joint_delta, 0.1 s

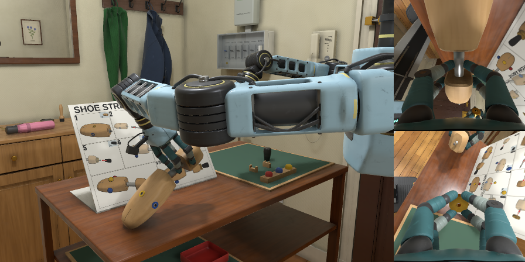R joints 79 79 -70 124 -76 63 -136, 435 -194 204, 31 53 -79, 95 -10 30, 5, tips 21 -10 129, 19 11 129, -19 11 130, -19 -13 130. L joints 83 21 -83 62 -64 90 10, 492 34 129, -34 -42 -84, 83 -55 -7, 11, tips 19 13 130, 19 -15 131, -19 -32 131, -19 31 131. Torso joints 723. Base. Camera 146 790 387, 36 -91 -21, -93 -37 0

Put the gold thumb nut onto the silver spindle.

R514434499532459434341495t498516493i500474485m500474484r500527484 L498506514474526518473489t500481490i500530483m500531489r500468489 B500500500
